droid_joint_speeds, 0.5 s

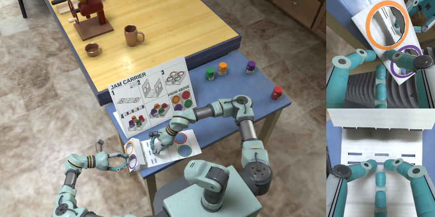R joints 82 33 -90 113 -117 66 -78, 463 6 843, 10 53 -84, 78 -56 -27, 14, tips 0 -15 147, 13 8 147, -13 8 146. L joints 62 46 -79 71 -56 87 -126, 496 156 823, -19 -93 -32, -7 -31 95, 21, tips 0 20 147, 15 -9 146, -16 -9 146. Torso joints 277. Base. Camera -232 274 2143, 55 -25 -79, -45 -89 -3

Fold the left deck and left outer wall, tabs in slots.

[-0.01, 0.00, -0.01, 0.00, -0.01, -0.01, 0.00, 0.80, 0.000, 0.000, 0.000, 0.000, 0.000, 0.000, 0.000, 0.000, 0.000, 0.06, 0.04, -0.01, 0.16, 0.01, -0.13, 0.18, 0.86, 0.000, -0.002, -0.001, 0.000, 0.000, 0.000, 0.000, 0.000, 0.000, 0.007, 0.000, 0.000, 0.000]
